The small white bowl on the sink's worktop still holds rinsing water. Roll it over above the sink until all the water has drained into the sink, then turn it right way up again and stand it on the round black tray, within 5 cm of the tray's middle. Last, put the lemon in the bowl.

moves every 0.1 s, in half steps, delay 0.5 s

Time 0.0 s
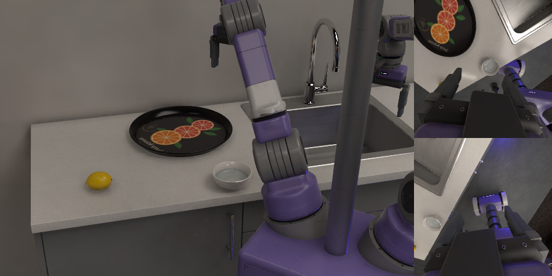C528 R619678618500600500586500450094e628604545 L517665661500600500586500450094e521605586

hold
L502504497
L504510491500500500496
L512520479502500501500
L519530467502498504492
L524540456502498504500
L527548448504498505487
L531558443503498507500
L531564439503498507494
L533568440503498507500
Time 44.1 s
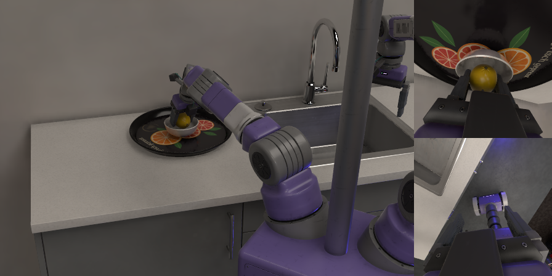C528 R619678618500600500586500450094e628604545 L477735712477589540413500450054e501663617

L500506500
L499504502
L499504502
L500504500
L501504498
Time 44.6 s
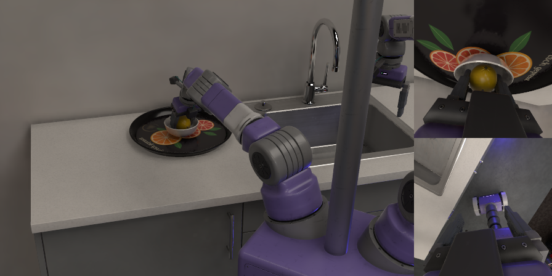C528 R619678618500600500586500450094e628604545 L477737712477589540413500450054e501664617

L500504500
L500504500
L500504500
L500504500
L501504498
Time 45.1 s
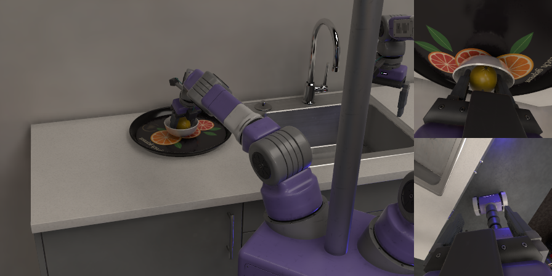C528 R619678618500600500586500450094e628604545 L476738712477589540413500450054e501665617

L501506498
L500500500
hold
hold
hold
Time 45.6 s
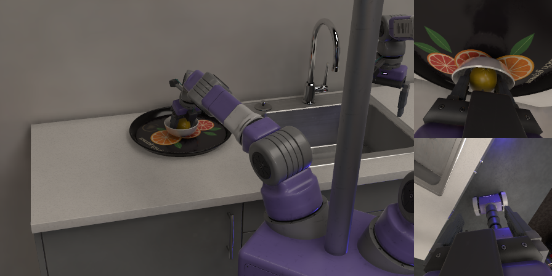C528 R619678618500600500586500450094e628604545 L476739712477589540413500450054e501666618

hold
hold
L501500498500500500515
L501500498500500500512
hold
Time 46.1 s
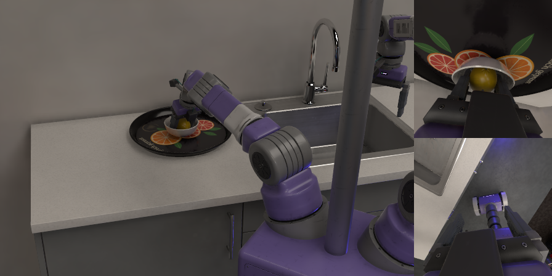C528 R619678618500600500586500450094e628604545 L476739712477589540413500450054e501665618

hold
hold
L500502500
hold
hold
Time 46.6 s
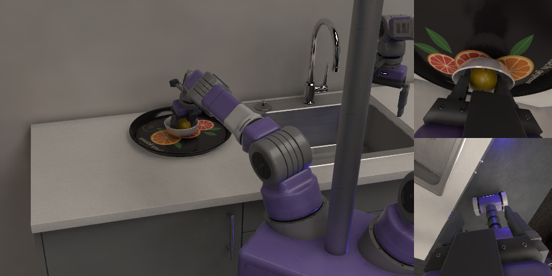C528 R619678618500600500586500450094e628604545 L477739712477589540413500450054e501665618

hold
hold
L500500500
L501494498
L502484497
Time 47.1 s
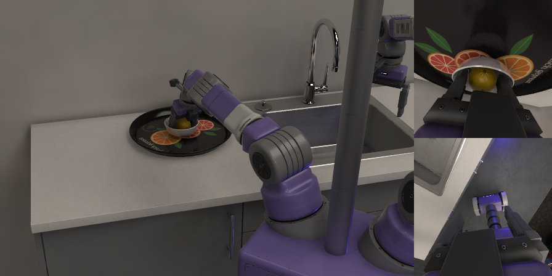C528 R619678618500600500586500450094e628604545 L476739712477589540413500450066e501665618

L503472495
L503460492
L505454486
L507448483
L510444480
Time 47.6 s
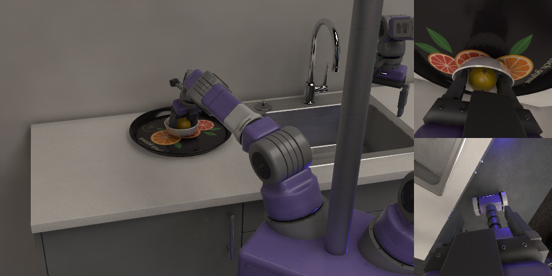C528 R619678618500600500586500450094e628604545 L477738711477589540413500450066e501663617

L513440475500500500503
L514436470
L514434466498500499509
L518434461
L520436458498500499509
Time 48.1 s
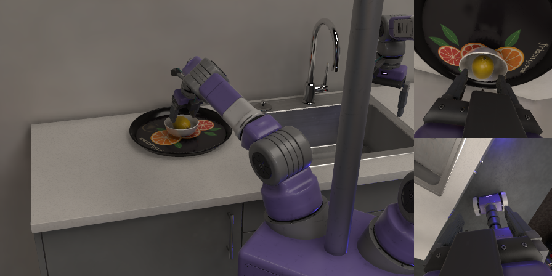C528 R619678618500600500586500450094e628604545 L479725708477589540413500450066e499651613

L520440455500500500500
L519446457500500500507
L520450458
L518456461
L514462466
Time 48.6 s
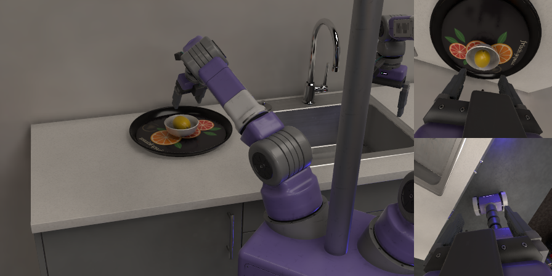C528 R619678618500600500586500450094e628604545 L483708698477589540413500450084e499633603

L511472474e501476474
L508480481
L503490490
hold
hold
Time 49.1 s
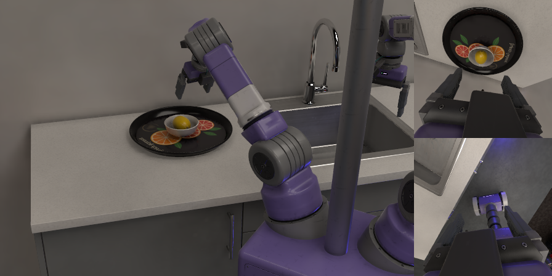C528 R619678618500600500586500450094e628604545 L488695687477589540413500450091e501619593

L500500500
hold
hold
hold
hold
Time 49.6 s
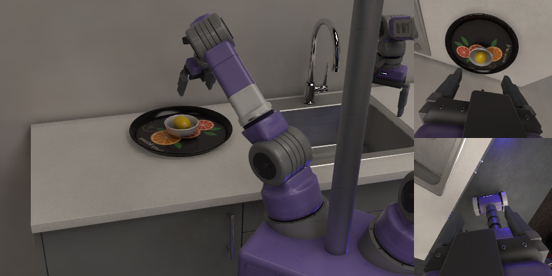C528 R619678618500600500586500450094e628604545 L489692685477589540413500450091e502617590

hold
hold
hold
hold
hold
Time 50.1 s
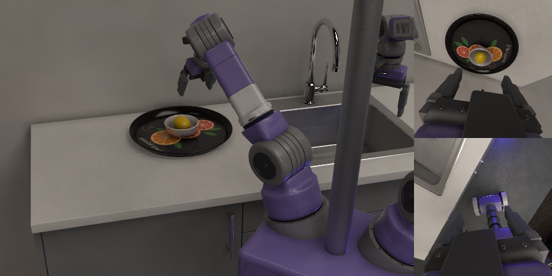C528 R619678618500600500586500450094e628604545 L489692685477589540413500450091e502617590

hold
hold
hold
hold
hold
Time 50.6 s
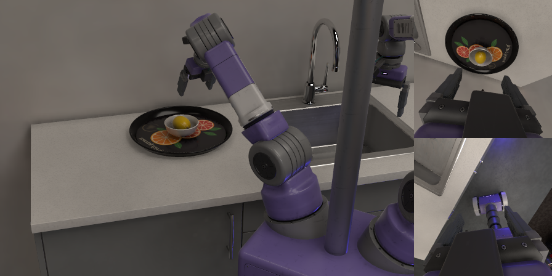C528 R619678618500600500586500450094e628604545 L489692685477589540413500450091e502617590

hold
hold
hold
hold
hold
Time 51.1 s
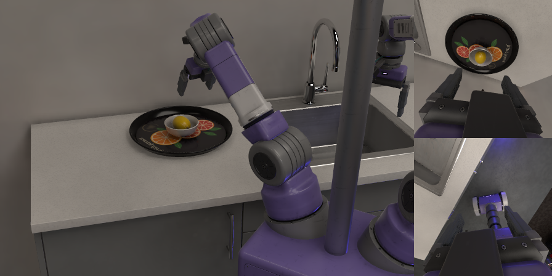C528 R619678618500600500586500450094e628604545 L489692685477589540413500450091e502617590

done
